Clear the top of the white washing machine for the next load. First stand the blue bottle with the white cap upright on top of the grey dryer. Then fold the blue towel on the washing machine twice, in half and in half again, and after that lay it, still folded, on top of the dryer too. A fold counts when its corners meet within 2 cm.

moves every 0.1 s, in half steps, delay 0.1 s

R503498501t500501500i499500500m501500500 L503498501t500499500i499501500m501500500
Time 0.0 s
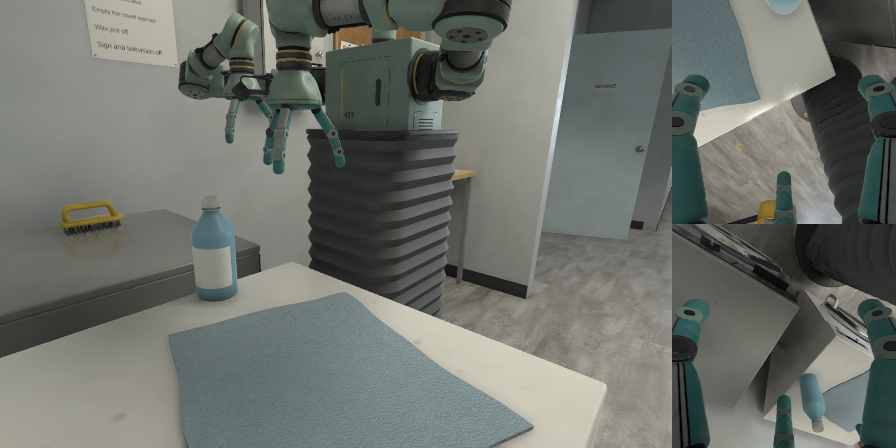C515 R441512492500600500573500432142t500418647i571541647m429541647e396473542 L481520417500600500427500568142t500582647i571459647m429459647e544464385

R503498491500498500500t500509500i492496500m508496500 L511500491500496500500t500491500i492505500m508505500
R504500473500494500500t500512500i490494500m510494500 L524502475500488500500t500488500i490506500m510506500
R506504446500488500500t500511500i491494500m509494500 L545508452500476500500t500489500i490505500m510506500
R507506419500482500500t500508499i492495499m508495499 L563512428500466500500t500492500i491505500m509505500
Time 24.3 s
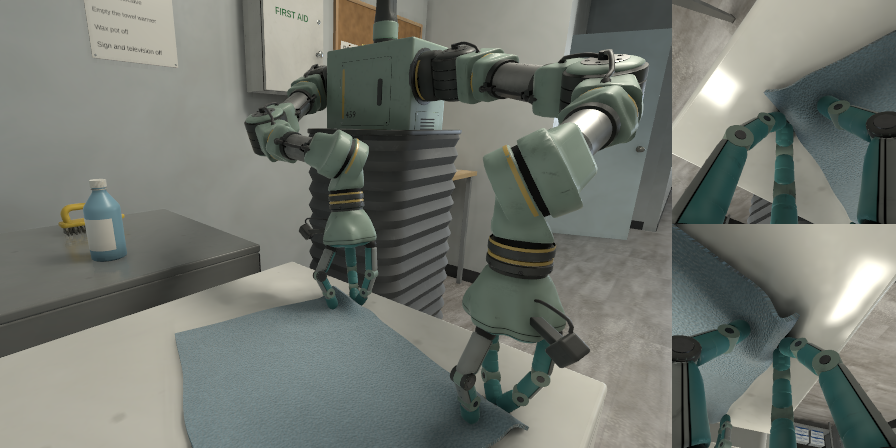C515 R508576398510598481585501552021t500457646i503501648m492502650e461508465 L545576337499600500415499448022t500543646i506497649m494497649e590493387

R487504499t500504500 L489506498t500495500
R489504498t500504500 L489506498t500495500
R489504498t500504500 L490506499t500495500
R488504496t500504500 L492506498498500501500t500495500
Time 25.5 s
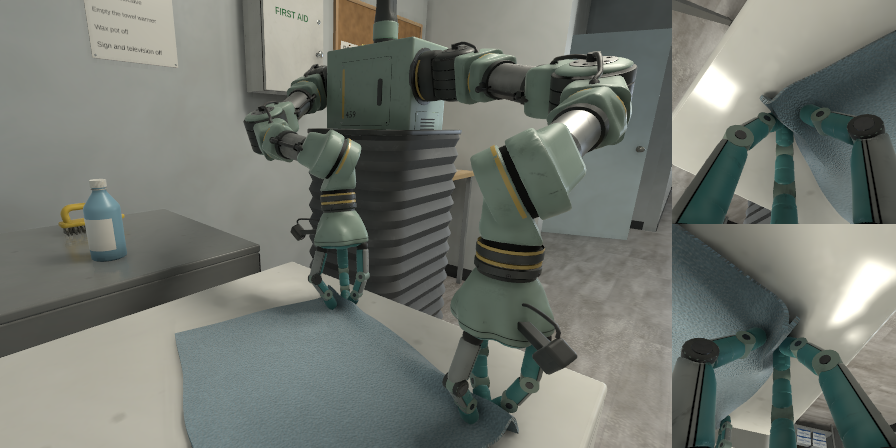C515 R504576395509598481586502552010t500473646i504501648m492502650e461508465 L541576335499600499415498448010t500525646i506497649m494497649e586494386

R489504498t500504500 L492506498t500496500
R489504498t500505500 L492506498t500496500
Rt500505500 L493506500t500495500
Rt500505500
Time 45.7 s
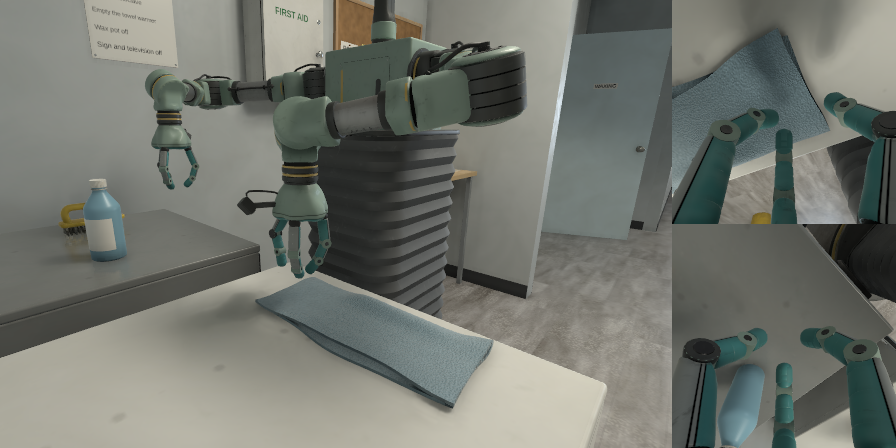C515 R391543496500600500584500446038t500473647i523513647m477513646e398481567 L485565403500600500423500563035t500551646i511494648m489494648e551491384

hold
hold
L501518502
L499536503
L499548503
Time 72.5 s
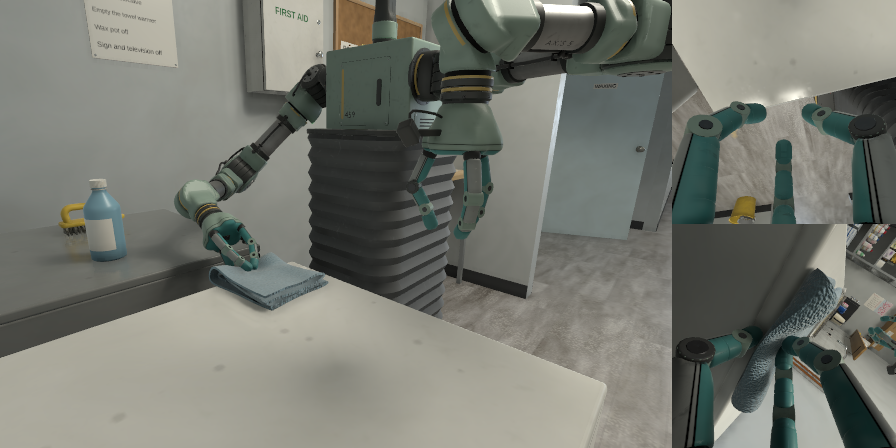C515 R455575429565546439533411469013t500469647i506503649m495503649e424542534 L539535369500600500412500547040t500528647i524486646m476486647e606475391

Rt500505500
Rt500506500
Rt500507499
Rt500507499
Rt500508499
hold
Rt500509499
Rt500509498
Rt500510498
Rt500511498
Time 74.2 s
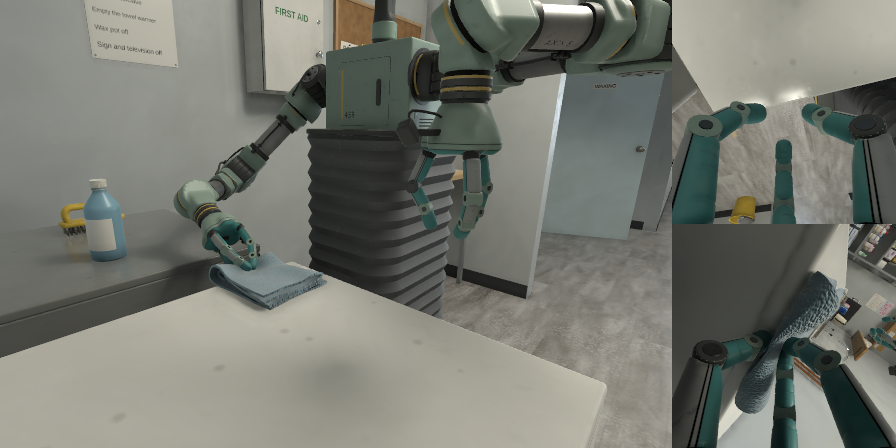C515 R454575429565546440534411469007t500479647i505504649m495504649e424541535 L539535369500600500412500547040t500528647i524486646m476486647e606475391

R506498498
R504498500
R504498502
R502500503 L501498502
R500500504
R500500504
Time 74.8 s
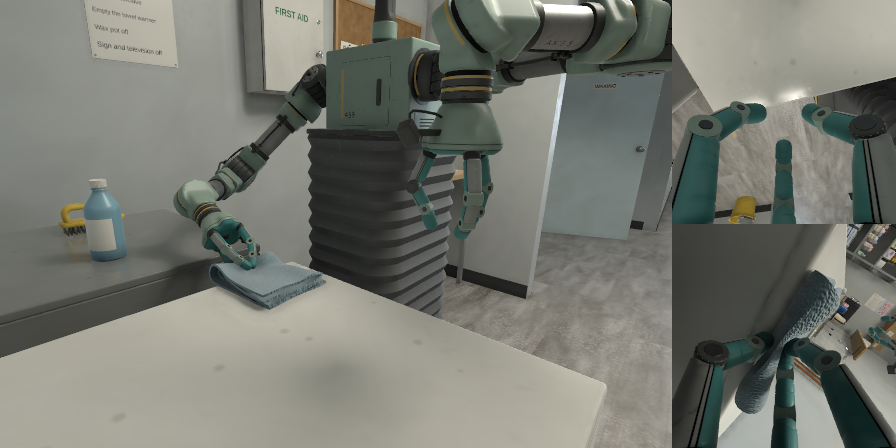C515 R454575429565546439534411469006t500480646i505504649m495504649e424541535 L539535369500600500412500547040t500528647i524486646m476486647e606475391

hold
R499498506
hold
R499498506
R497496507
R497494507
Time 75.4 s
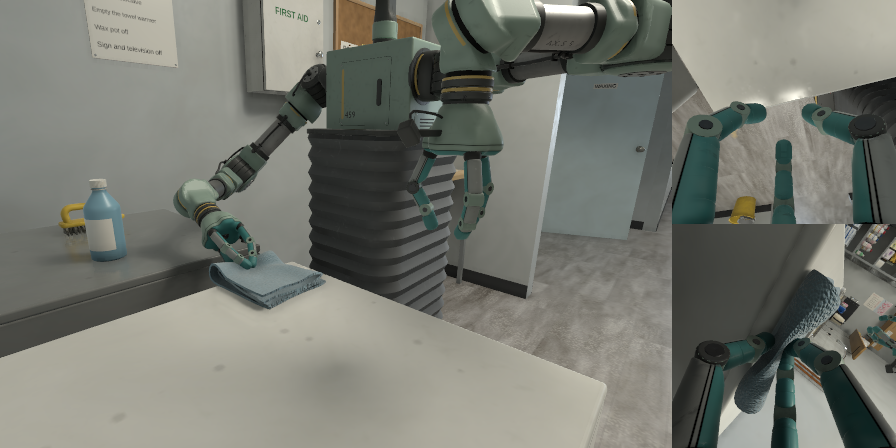C515 R454574430565545439533411469005t500481646i505504649m495504649e424541535 L539535369500600500412500547040t500528647i524486646m476486647e606475391

R497494507
R496494505
R498494504
hold
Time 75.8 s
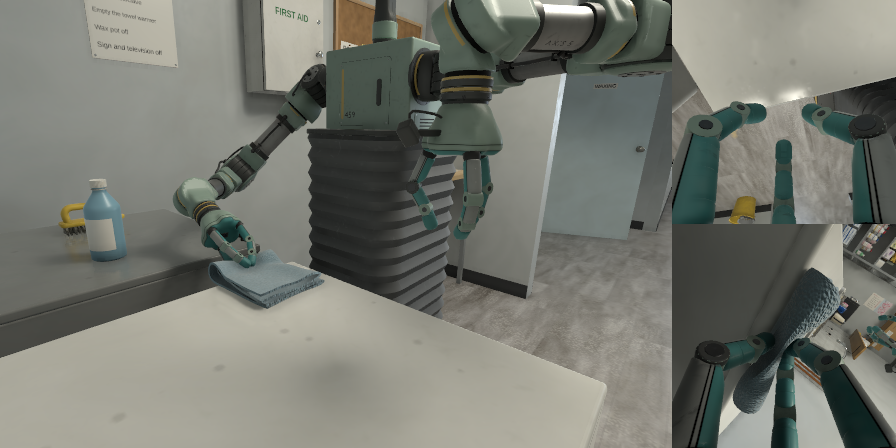C515 R453574430565546439533411469005t500481646i505504649m495504649e423541536 L539535369500600500412500547040t500528647i524486646m476486647e606475391

hold
hold
R506480498508500509500
R510462493517500520500e474468474
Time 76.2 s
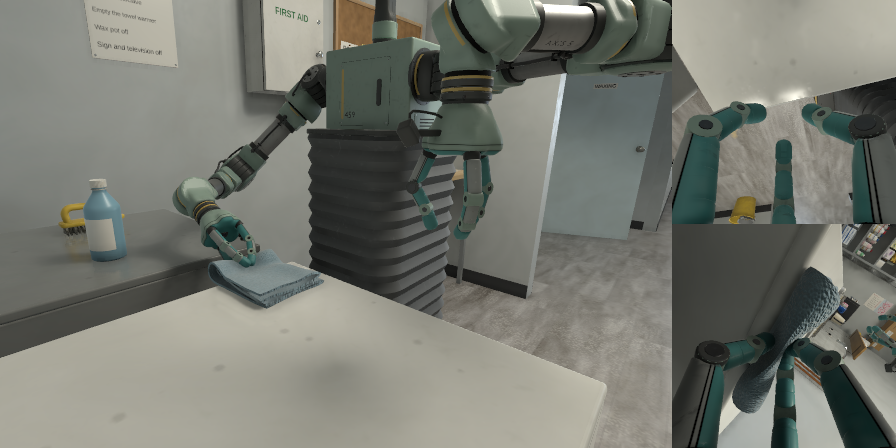C515 R453573430565546440533411469005t500481646i505504649m495504649e423541536 L539535369500600500412500547040t500528647i524486646m476486647e606475391

R513446491526500529500
R515442490531500533500
R512438490532500534500
R512436490532500534500
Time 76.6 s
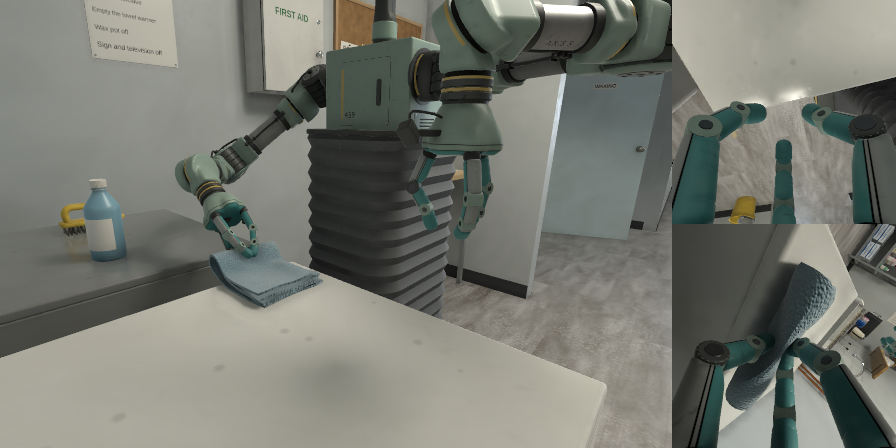C515 R455566429557563447546422457005t500481646i504504649m495504649e418534531 L539535369500600500412500547040t500528647i524486646m476486647e606475391

R511432491531500533500
R510424493531502533500
R508410497531502533500i461477459
R503398501532500534500
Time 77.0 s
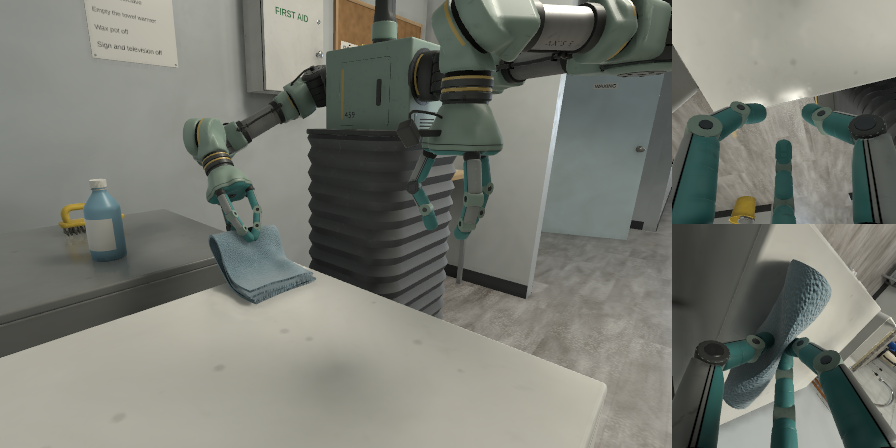C515 R457556427544580459559440445005t500481646i504503649m495503649e412522520 L539535369500600500412500547040t500528647i524486646m476486647e606475391

R497394507532500534500
R490396514532500534500
R478410529530500531500
R462424544526500526500
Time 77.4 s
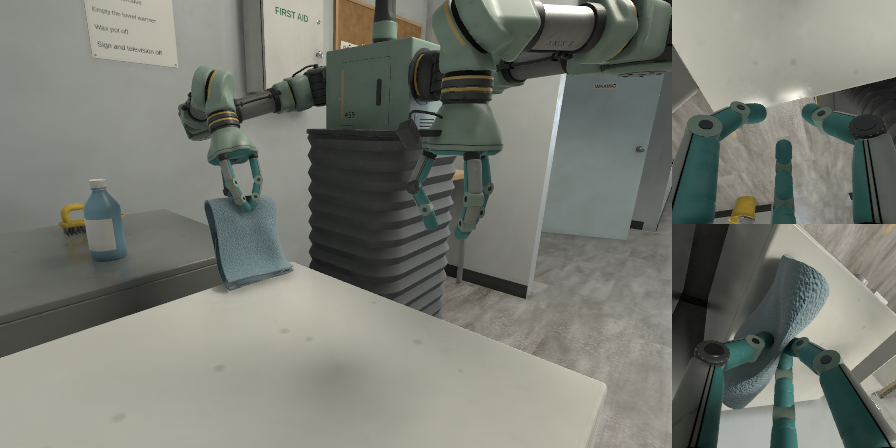C515 R455540428527593474568463437005t500480647i504502649m495503649e409502507 L539535369500600500412500547040t500528647i524486646m476486647e606475391

R442446561521500522500
R426466577518500517500
R418480587514500515500
R416488590514500515500
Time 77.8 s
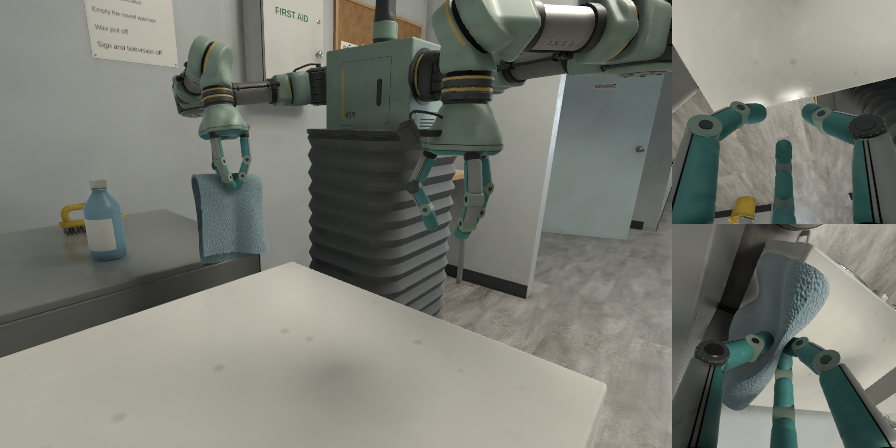C515 R446532438515598485571479433005t500480647i504502649m495502649e405488507 L539535369500600500412500547040t500528647i524486646m476486647e606475391

R416492590513500513500
R420494585513500513500
R432494572511500510500
R449494557508500509500
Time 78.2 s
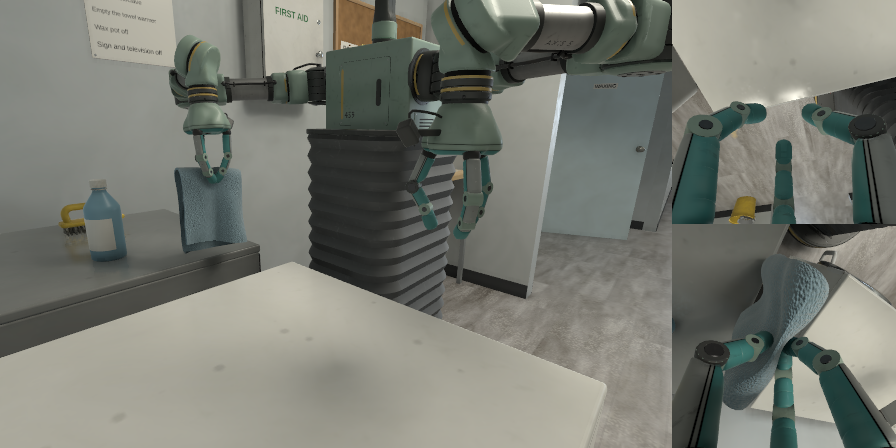C515 R432532451508599492572488432005t500479647i504502648m495502649e400482519 L539535369500600500412500547040t500528647i524486646m476486647e606475391

R469496537506500506500
R484496520
hold
hold
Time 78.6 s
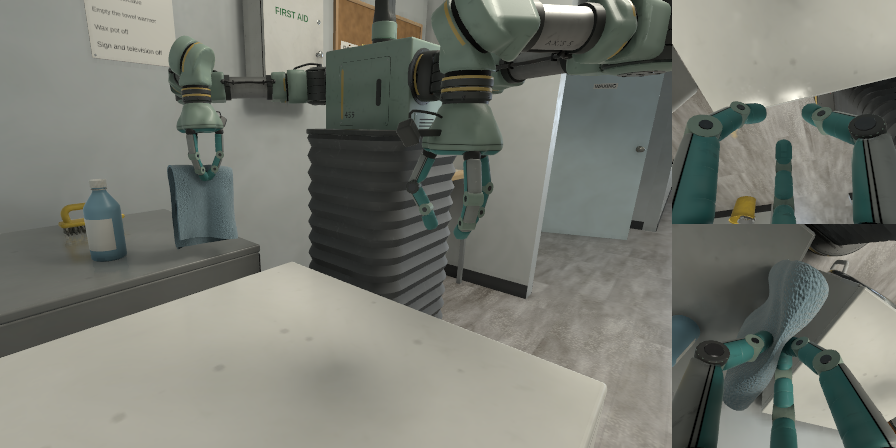C515 R426531457505600495573492432005t500479647i504502648m495502649e398480526 L539535369500600500412500547040t500528647i524486646m476486647e606475391

hold
hold
hold
hold
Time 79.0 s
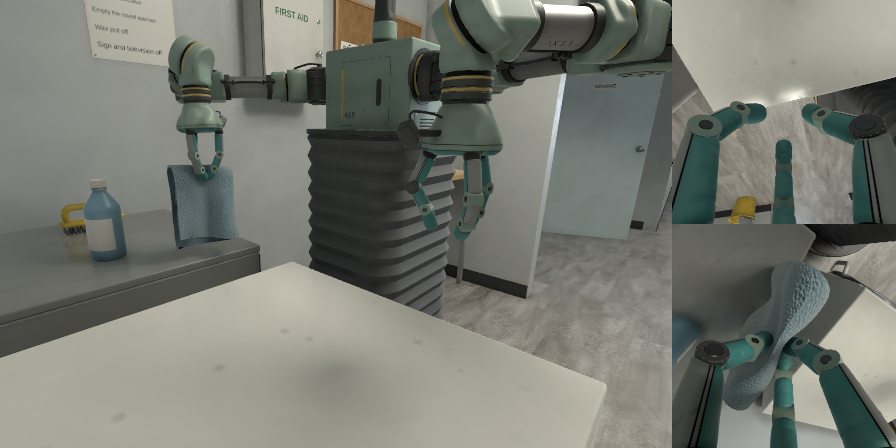C515 R426531457505600495573493432005t500479647i504502648m495502649e398479526 L539535369500600500412500547040t500528647i524486646m476486647e606475391

hold
hold
hold
hold
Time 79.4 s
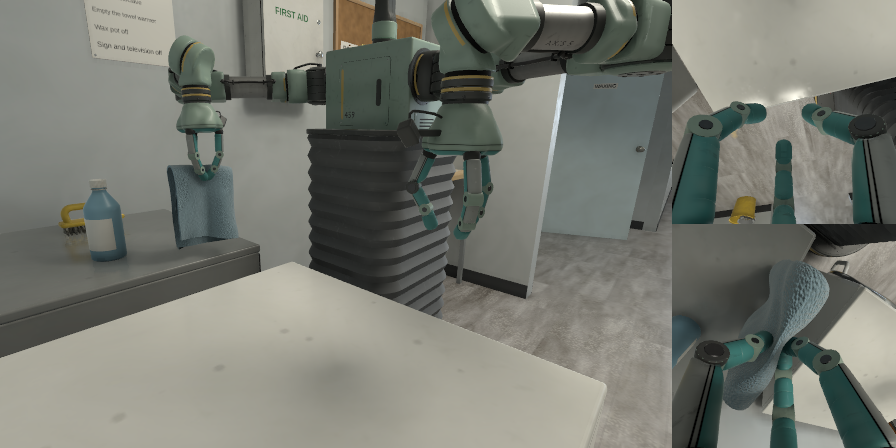C515 R426531457505600495573493432005t500479647i504502648m495502649e398479526 L539535369500600500412500547040t500528647i524486646m476486647e606475391

hold
hold
hold
hold
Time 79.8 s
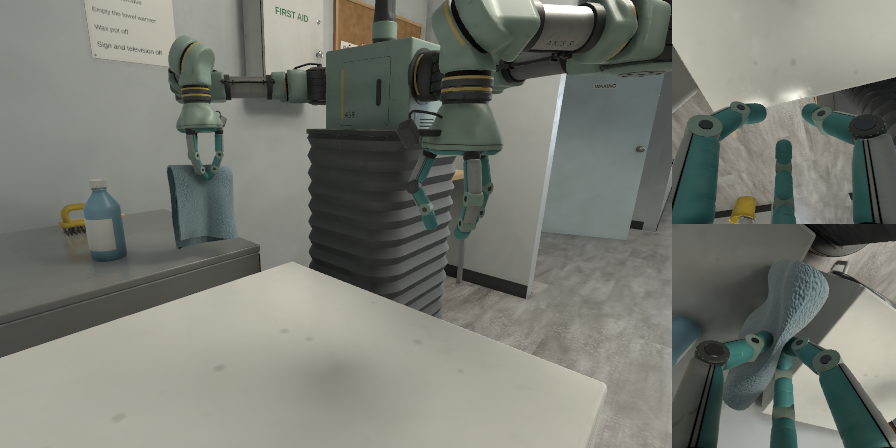C515 R426531457505600495573493432005t500479647i504502648m495502649e398479526 L539535369500600500412500547040t500528647i524486646m476486647e606475391

hold
hold
R488512515
R474526526
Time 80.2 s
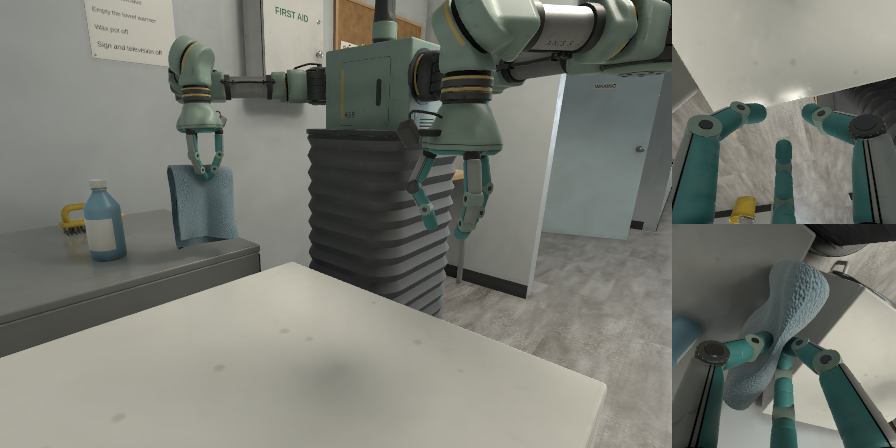C515 R426531457505600495573493432005t500479647i504502648m495502649e398479526 L539535369500600500412500547040t500528647i524486646m476486647e606475391

R459544543501500502500
R448556553
R441564560
R439570561501500502500
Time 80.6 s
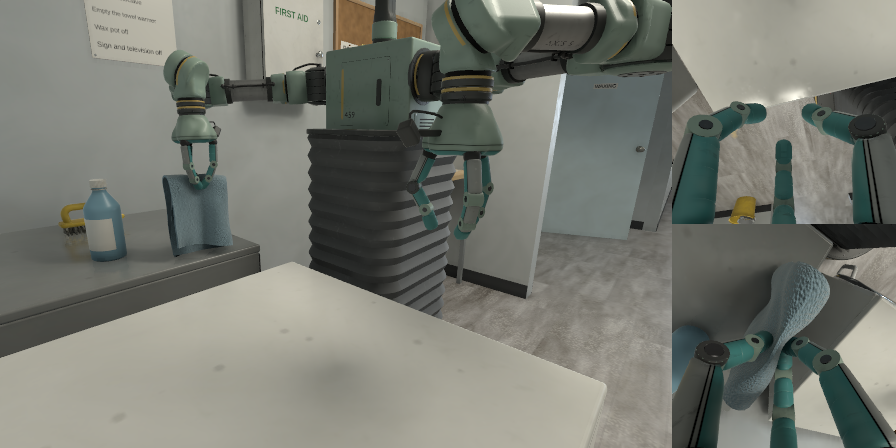C515 R420539463505600495573493432005t500479647i504502648m495502649e397483532 L539535369500600500412500547040t500528647i524486646m476486647e606475391

R438570562
R438570562
R438568562502500503500
R438568562
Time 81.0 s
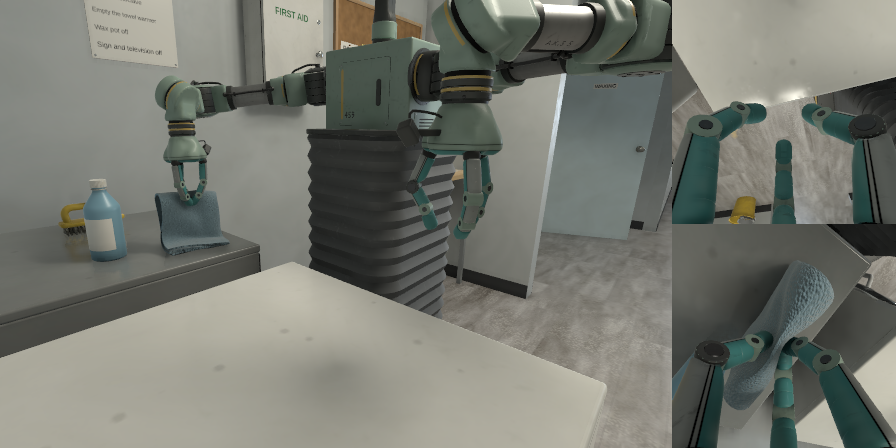C515 R409550472505600496573494432005t500479647i504502648m495502649e396488544 L539535369500600500412500547040t500528647i524486646m476486647e606475391

R439568564
R437568565
R437566565
R438562562
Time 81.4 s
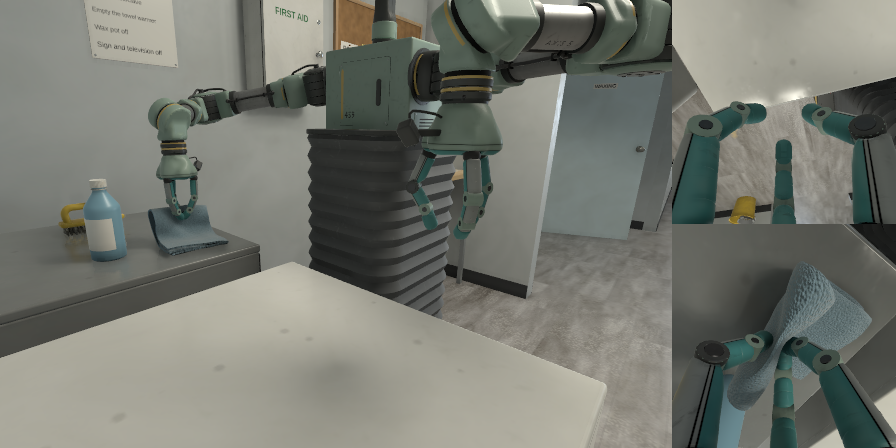C515 R399562482504600497573495432005t500479647i504502648m495502649e397492553 L539535369500600500412500547040t500528647i524486646m476486647e606475391

R447552554
R457540544
R475524528
R486512516
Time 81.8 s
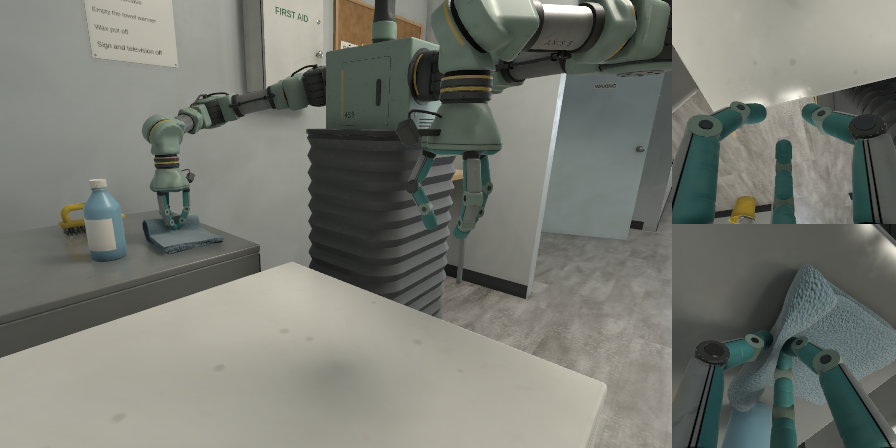C515 R390570490504600497573495432005t500479648i504501648m495502649e398495560 L539535369500600500412500547040t500528647i524486646m476486647e606475391

hold
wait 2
Rt500532480i462479461m539479460
Rt500520489i476488479m524487478
Rt500493498i507505496m494505496
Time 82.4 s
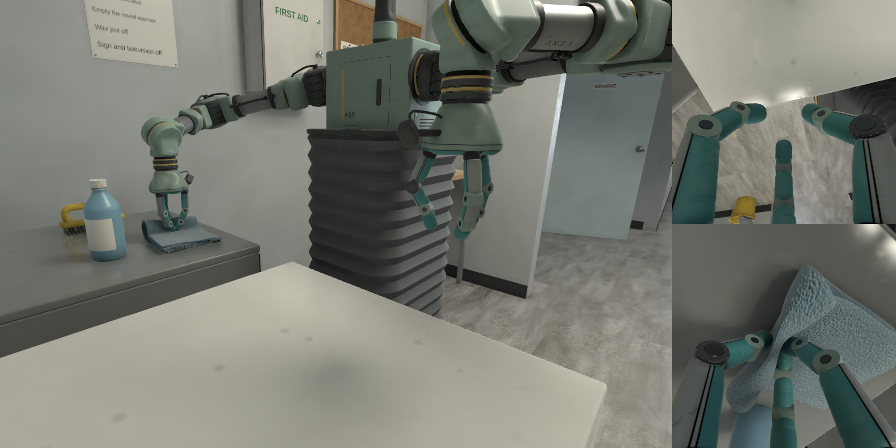C515 R389571491504600497573495432005t500479648i504501648m495502649e399496561 L539535369500600500412500547040t500528647i524486646m476486647e606475391

Rt500474499i533521499m467520499
Rt500470499i541524499m460524499
R503498501t500472499i543524499m457524498
Rt500490500i524514498m472516496
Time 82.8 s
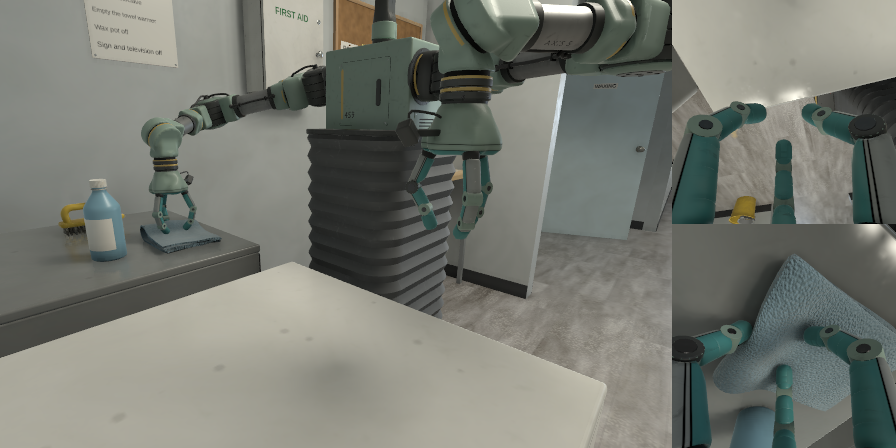C515 R389572491503600497573495432053t500458647i526515647m474515647e399496561 L539535369500600500412500547040t500528647i524486646m476486647e606475391

Rt500499500i507504499
Ri495497501m503498501
Rt500513499i479488499m523486500
Rt500523496i467481493m538478494
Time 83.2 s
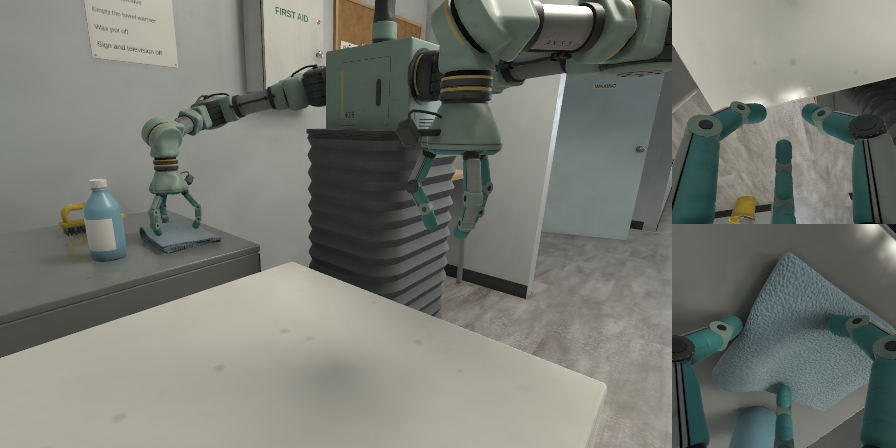C515 R389572491503600497573495432092t500448646i545526646m451529645e399496561 L539535369500600500412500547040t500528647i524486646m476486647e606475391

Rt500527494i466481489m537479489
Rt500494501i510506502m492505502
Rt500480503i524514505m476514506
Rt500474504i528516507m469517507
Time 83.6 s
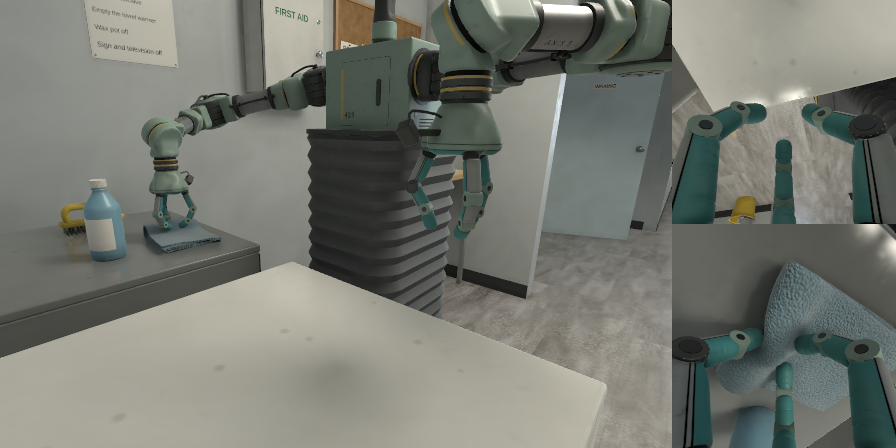C515 R389572491503600497573495432045t500464645i523514643m476514643e399496561 L539535369500600500412500547040t500528647i524486646m476486647e606475391

Rt500490501i514508501m486508501
Rt500499500i505502500m496502500
hold
Rt500502500
hold
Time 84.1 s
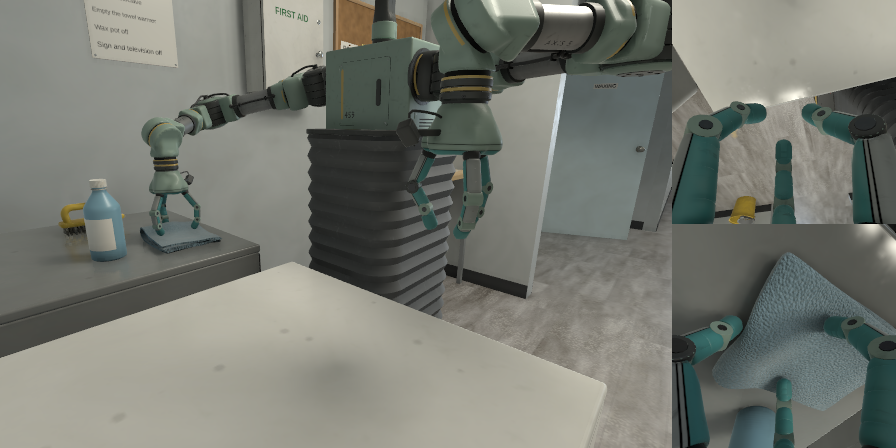C515 R389572491503600497573495432086t500449647i544525647m456525647e399496561 L539535369500600500412500547040t500528647i524486646m476486647e606475391

Rt500501500
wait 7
R501494502
R500480504
R498464508
R497452509
R496446512
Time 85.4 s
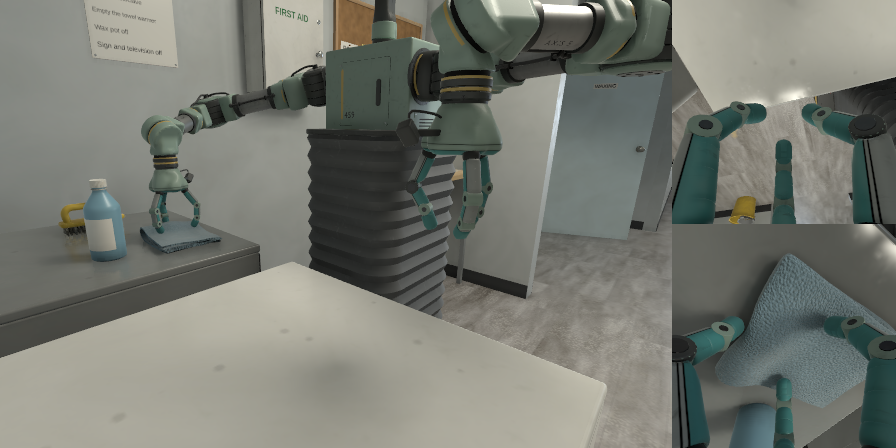C515 R389570491503600497573495432085t500449647i544525647m456525647e398495562 L539535369500600500412500547040t500528647i524486646m476486647e606475391

R498444511
R500444514
R507436522
R513424532501500502500
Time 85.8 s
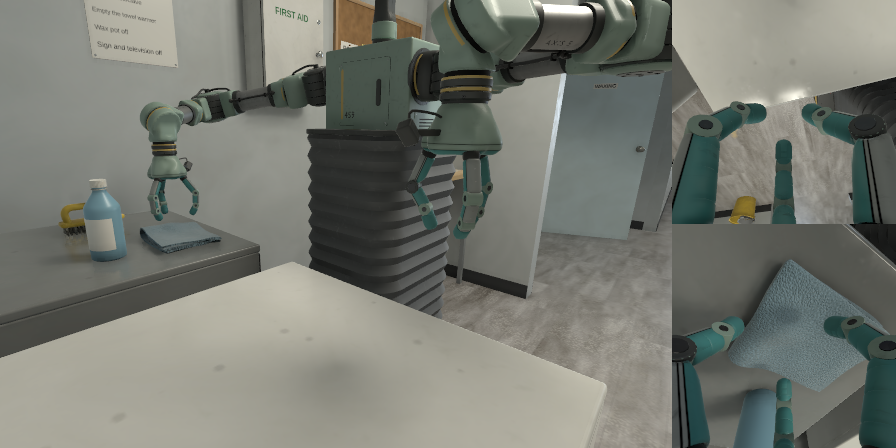C515 R388562493503600497573495432085t500449647i544525647m456525647e398490564 L539535369500600500412500547040t500528647i524486646m476486647e606475391

R524408544503500505500
R530400550505500504500
R529408548505500504500
R523426540504500502500
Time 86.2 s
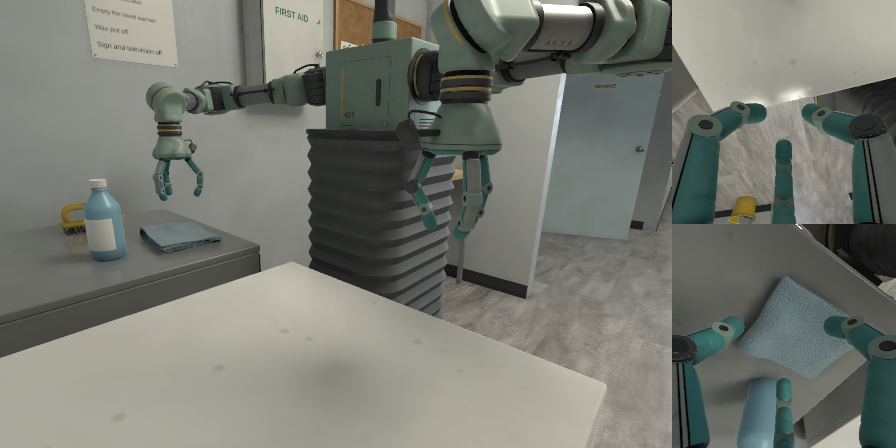C515 R390550498502600497573497432085t500449647i544525647m456525647e399484571 L539535369500600500412500547040t500528647i524486646m476486647e606475391

R516452525504500502500
R509476513
hold
hold
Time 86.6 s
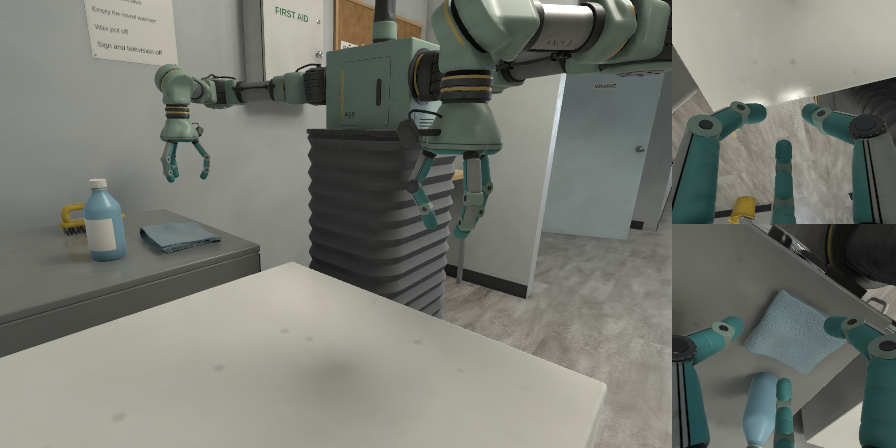C515 R394539504500600499573500432085t500449647i544525647m456525647e400480575 L539535369500600500412500547040t500528647i524486646m476486647e606475391

hold
hold
hold
hold
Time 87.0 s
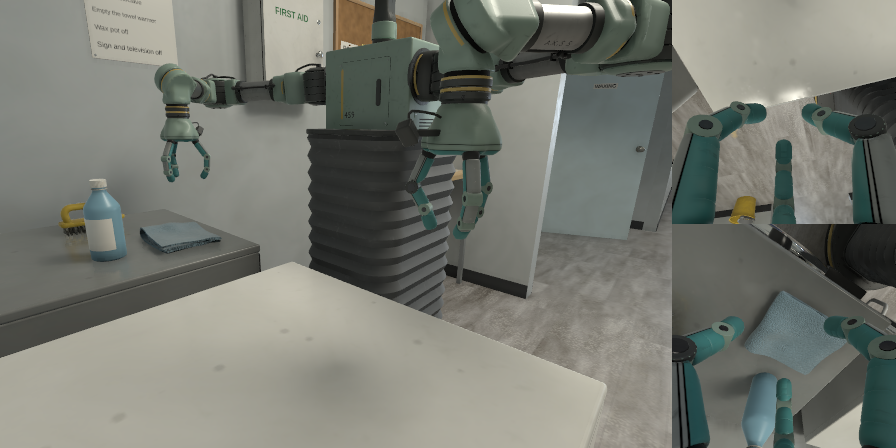C515 R394538504500600500573500432085t500449647i544525647m456525647e400480575 L539535369500600500412500547040t500528647i524486646m476486647e606475391

hold
hold
hold
hold
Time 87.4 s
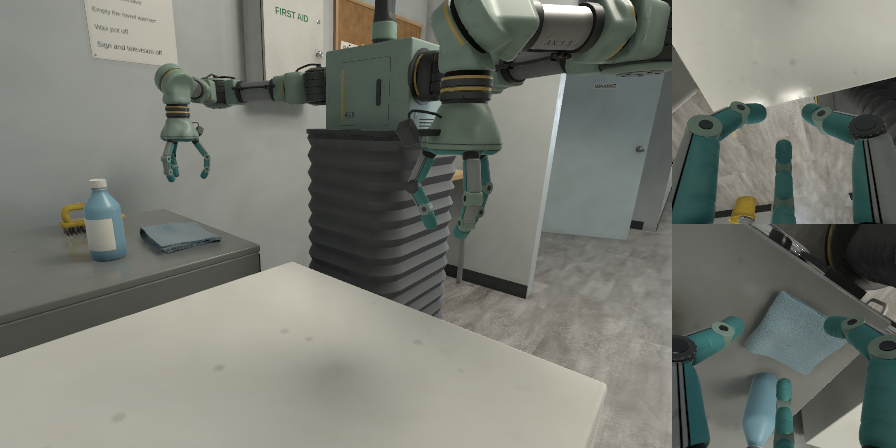C515 R394538504500600500573500432085t500449647i544525647m456525647e400480575 L539535369500600500412500547040t500528647i524486646m476486647e606475391

done
